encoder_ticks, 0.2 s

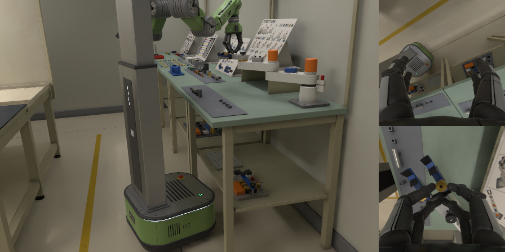R joints -25 -11 57 73 105 165 143, 439 -26 1021, 0 0 -100, 98 -22 0, 21, tips 18 -19 147, 18 18 146, -18 6 147, -18 -7 147. L joints 100 -19 50 88 105 165 -128, 22 539 992, 0 0 -100, 68 73 0, 126, tips 18 74 147, 18 -74 147, -18 -74 147, -18 74 147. Torso joints 832. Base. Camera -643 -1604 1196, 42 85 -30, 89 -46 -4
1758,1919,2692,2878,3239,3926,3672,21,18,-19,147,18,18,146,-18,6,147,-18,-7,147,3185,1828,2612,3047,3246,3921,592,126,18,74,147,18,-74,147,-18,-74,147,-18,74,147,832,0,0,2048

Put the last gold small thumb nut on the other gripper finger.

1760,1897,2752,2825,3288,3872,3647,23,18,-20,146,18,19,146,-18,8,146,-18,-9,147,3185,1842,2580,3065,3242,3925,588,126,18,74,147,18,-74,147,-18,-74,147,-18,74,147,836,0,0,2048
